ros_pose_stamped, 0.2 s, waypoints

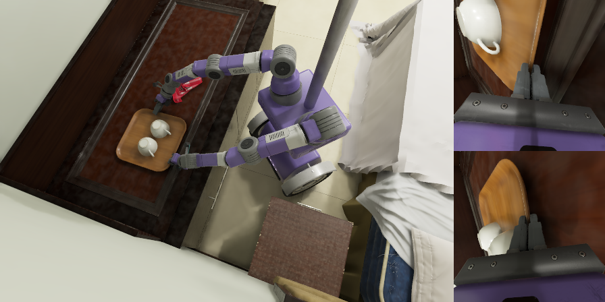R 669 -459 138, 74 19 -64, -50 -49 -72, 7. L 698 -125 139, 52 -50 -69, -48 49 -73, 7. Camera 525 489 1478, -9 -37 -93, -90 42 -8
right_pose: {position: {x: 0.6694, y: -0.4593, z: 0.1383}, orientation: {x: -0.803, y: 0.420, z: -0.314, w: 0.284}}
right_gripper: {position: 0.0067}
left_pose: {position: {x: 0.6976, y: -0.1249, z: 0.1385}, orientation: {x: -0.352, y: 0.849, z: -0.362, w: 0.157}}
left_gripper: {position: 0.0072}

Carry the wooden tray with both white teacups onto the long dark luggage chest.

right_pose: {position: {x: 0.6693, y: -0.4604, z: 0.1352}, orientation: {x: -0.805, y: 0.414, z: -0.316, w: 0.284}}
right_gripper: {position: 0.0004}
left_pose: {position: {x: 0.6975, y: -0.1278, z: 0.1345}, orientation: {x: -0.354, y: 0.846, z: -0.366, w: 0.155}}
left_gripper: {position: 0.0000}
